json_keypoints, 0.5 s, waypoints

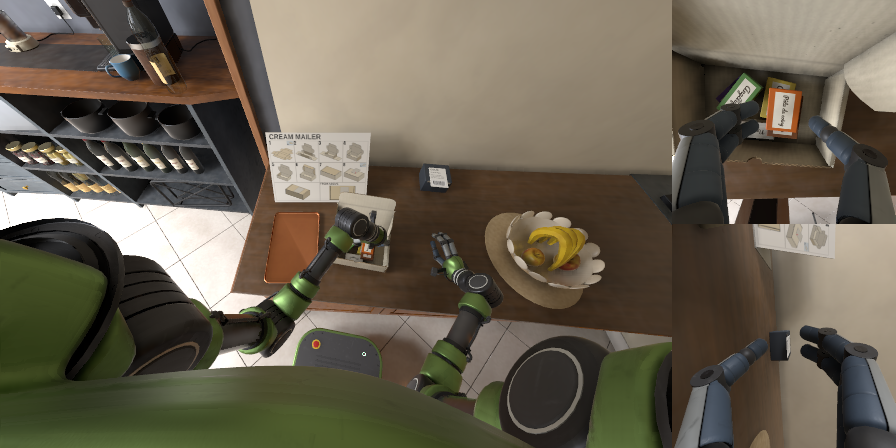R 534 -281 109, 90 41 -12, 11 5 99, 36, tips 0 -27 145, 12 26 147, -12 26 147. L 488 -44 94, 26 0 -97, -1 -100 0, 55, tips 0 37 145, 12 -35 147, -12 -36 147. Base. Camera 99 11 857, 50 9 -86, 18 -98 0
{"right": {"points": [425.5, -331.2, 123.9, 530.7, -282.8, 81.8, 536.8, -280.0, 136.9], "thumb": [0.0, -27.0, 145.4], "index": [11.5, 25.7, 146.7], "middle": [-11.5, 25.7, 146.5]}, "left": {"points": [457.4, -43.7, 210.3, 488.0, -81.3, 94.3, 488.5, -6.3, 94.4], "thumb": [0.0, 36.6, 145.1], "index": [11.5, -35.5, 146.6], "middle": [-11.5, -35.5, 146.5]}, "base": [0.0, 0.0, 0.000]}

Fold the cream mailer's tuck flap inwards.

{"right": {"points": [425.7, -331.9, 234.9, 530.9, -283.6, 192.6, 537.0, -280.8, 248.1], "thumb": [0.0, -27.2, 145.4], "index": [11.5, 25.8, 146.6], "middle": [-11.5, 25.8, 146.5]}, "left": {"points": [457.2, -43.9, 321.7, 487.7, -81.8, 205.7, 488.2, -6.2, 205.7], "thumb": [0.0, 37.0, 145.1], "index": [11.5, -35.8, 146.7], "middle": [-11.5, -36.3, 146.6]}, "base": [0.1, 0.1, 0.000]}
